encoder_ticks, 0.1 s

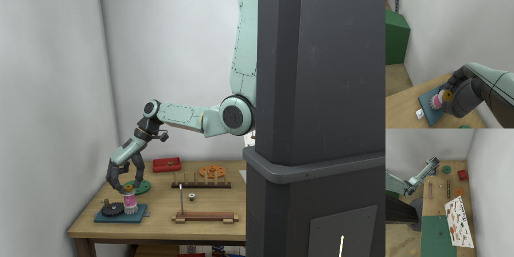R joints -33 3 86 35 -76 -72, 379 335 874, 1 0 -100, -17 99 0, 33, tips 19 30 148, 31 83 150, 8 83 149, -13 48 80. Torso joints 835. Base. Camera -502 328 1321, 93 -24 -29, -26 -96 -5
1677,2085,3026,2445,1189,1228,33,19,30,148,31,83,150,8,83,149,-13,48,80,835,0,0,2048

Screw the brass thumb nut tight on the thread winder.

1681,2163,2930,2468,1061,1032,34,19,30,148,31,83,150,8,83,149,-13,48,79,835,0,0,2048
